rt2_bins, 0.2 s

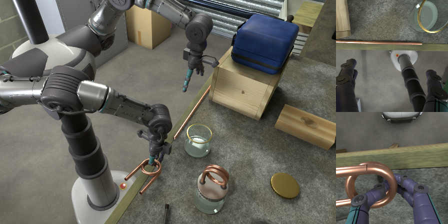R 403 -20 35, 1 -11 -99, -5 99 -11, 0, tips 0 -6 95, 8 4 97, -8 5 97. L 384 210 184, 0 0 -100, 0 -100 0, 83, tips 0 50 96, 8 -49 97, -8 -49 97. Camera 630 -330 652, -36 59 -72, 84 55 2

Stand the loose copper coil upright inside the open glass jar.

0 129 129 139 142 124 127 255 128 128 128 128 128 128 128 128 128 128 128 128 128 128 128 0 128 128 128 128 128 128 128 128 128
